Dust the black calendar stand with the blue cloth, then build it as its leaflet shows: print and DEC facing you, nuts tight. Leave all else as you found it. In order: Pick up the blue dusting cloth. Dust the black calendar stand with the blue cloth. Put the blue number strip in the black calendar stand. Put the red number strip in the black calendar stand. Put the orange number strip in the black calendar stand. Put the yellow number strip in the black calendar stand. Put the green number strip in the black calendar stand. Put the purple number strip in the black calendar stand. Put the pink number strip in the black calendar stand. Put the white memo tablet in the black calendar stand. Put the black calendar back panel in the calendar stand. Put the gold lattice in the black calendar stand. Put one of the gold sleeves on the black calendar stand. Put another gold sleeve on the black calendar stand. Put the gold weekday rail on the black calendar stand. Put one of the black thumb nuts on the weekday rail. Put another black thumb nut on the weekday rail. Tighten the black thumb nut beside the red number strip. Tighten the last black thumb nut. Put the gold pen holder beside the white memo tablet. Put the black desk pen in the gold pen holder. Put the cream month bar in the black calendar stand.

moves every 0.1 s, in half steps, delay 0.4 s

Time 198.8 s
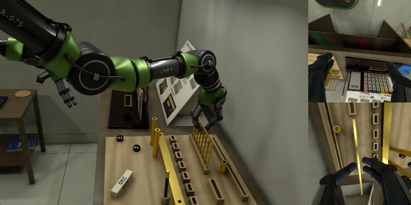C529 R550618438492600499401491486010t500485645i512513647m488513647e465553390 L426622487547588507485501599126t500572646i512429647m488429647e322549447

Rt500503498i500497498m500497498
Rt500507496i500495497m500495497
Rt500511494i500493496m500493496
hold
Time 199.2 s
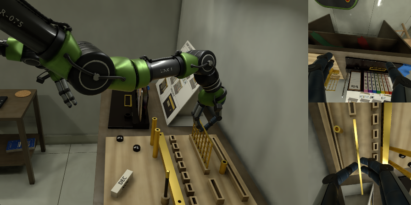C529 R550618438492600499401491486003t500489645i512509647m488509647e465553390 L426622487547588507485501599126t500572646i512429647m488429647e322549447

Rt500509496
Rm500492497
R498496498
R498492498
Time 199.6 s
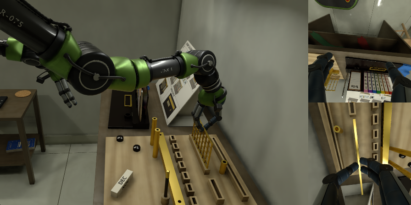C529 R550618438492600499401491486001t500490644i512508646m488508646e465553390 L426622487547588507485501599126t500572646i512429647m488429647e322549447

R498484498
R498460500
R490438503
R461420522502500498500
R425418541
R389438560503500495500
R373460570505502493500
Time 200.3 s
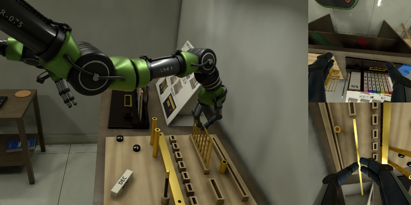C529 R550616438492600499401492486000t500490644i512508646m488507646e464554390 L426622487547588507485501599126t500572646i512429647m488429647e322549447

R380482567
R405494554504502497500
R440498533
hold
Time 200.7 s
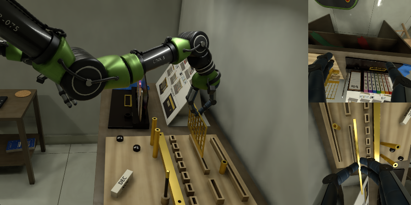C529 R542605444493600500401493486000t500490644i512508646m488507647e458558391 L426622487547588507485501599126t500572646i512429647m488429647e322549447

hold
hold
hold
hold
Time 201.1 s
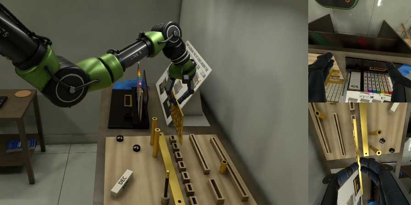C529 R525603453496600502401496487000t500490644i512508646m488507647e448564392 L426622487547588507485501599126t500572646i512429647m488429647e322549447

R498498498 B500506500
B500515500
B500526500
B500536500
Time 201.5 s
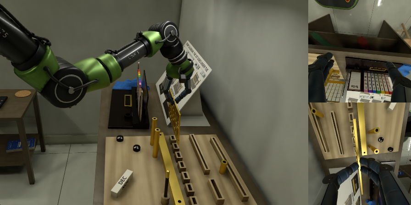C529 R524603454495600502401496487000t500490644i512508646m488507647e448564392 L426622487547588507485501599126t500572646i512429647m488429647e322549447

B500546500
B500553500
B500558500
B500562501
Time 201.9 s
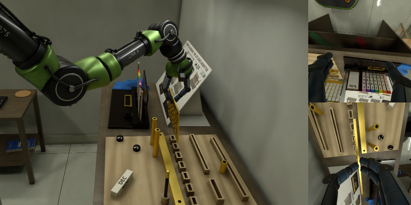C529 R523603460495600503401496487000t500490644i512508646m488507647e446564402 L425622493547588507485500599126t500572646i512429647m488429647e320549456

B500563501
B500562500
B500558500
B500554500
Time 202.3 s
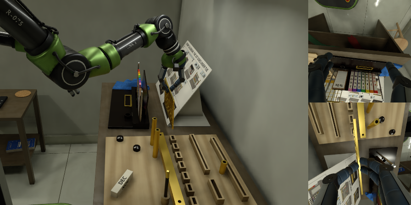C529 R520603480495600502401496487000t500490644i512508646m488507647e444564418 L422622513547588507485500599126t500572646i512429647m488429647e318549473

B500547500
B500538500
B500528500
B500518500
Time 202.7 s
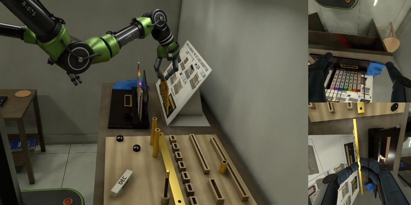C529 R516603506495600502401496486000t500490644i512508646m488507647e440564444 L418623539547588507485501599126t500572646i512429647m488429647e314549498

hold
hold
hold
hold
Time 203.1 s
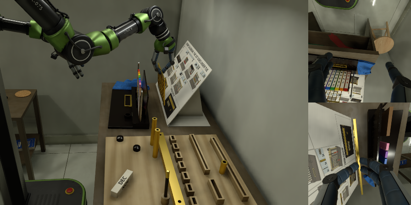C529 R514603523495600502401496486000t500490644i512508646m488507647e438564460 L416623556547588506485501599126t500572646i512429647m488429647e311549515

hold
hold
hold
hold
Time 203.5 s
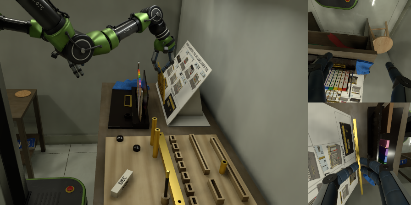C529 R514603523495600502401496486000t500490644i512508646m488507647e437564462 L416622557547588507485500599126t500572646i512429647m488429647e311549517

hold
R495494495
R485476492
R470452486502502500500t500508497i500492497m500491496
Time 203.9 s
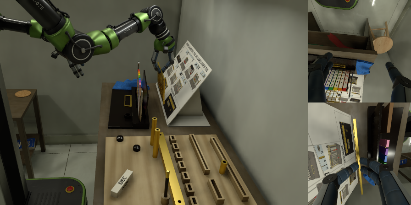C529 R514603524495600502401496486000t500490644i512508646m488507647e438564462 L416623557547588507485501599126t500572646i512429647m488429647e311549516

R450422477502502498500
R431398467502502498500
R412388462
R396396462
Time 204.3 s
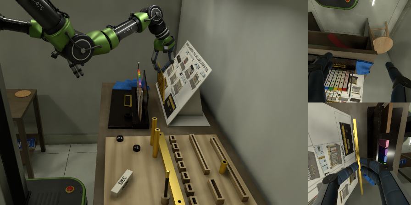C529 R513602524495600502401496486000t500490644i512508646m488507647e437564462 L416622557547588507485501599126t500572646i512429647m488429647e311549516

R379436475503502504500
R372486494503504508500
R396546519505506507500
R431592542506506503500
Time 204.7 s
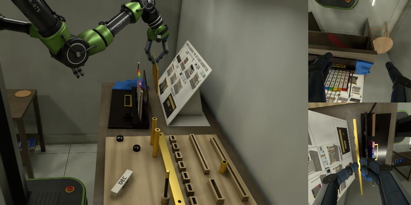C529 R504589520497600503401497487000t500490645i512507646m488507646e433567460 L416623557547588507485501599126t500572646i512429647m488429647e311549516

R470618557506504499500
R496626561505500495500
R507612550503498494500
R509592533503498494500
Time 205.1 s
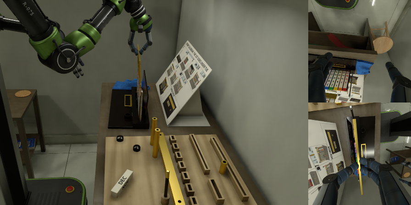C529 R486583518495600505401496489000t500490645i512507646m488507646e425572457 L416622557547588507485501599126t500572646i512429647m488429647e311549516

R504558518
R503530506
hold
hold
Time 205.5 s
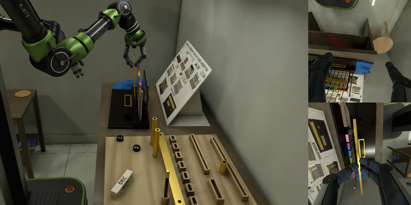C529 R483601527496600507401497490000t500490645i512507646m488507646e420574455 L416622557547588507485501599126t500572646i512429647m488429647e311549516

hold
hold
hold
hold
